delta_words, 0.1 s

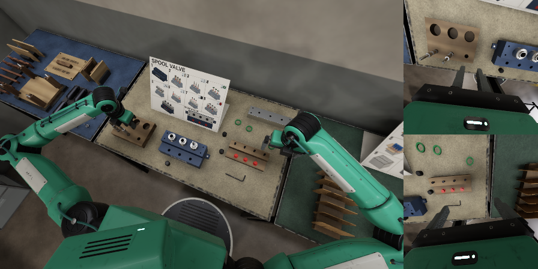R 251 709 227, 0 100 0, 95 0 -31, 110. L -378 745 377, 1 100 0, 91 -1 -40, 28. Base. Camera 942, -6 92 39, 100 7 0

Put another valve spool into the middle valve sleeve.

R right 0 L left 49 up 2 away 13 tipaway 0 B500500500
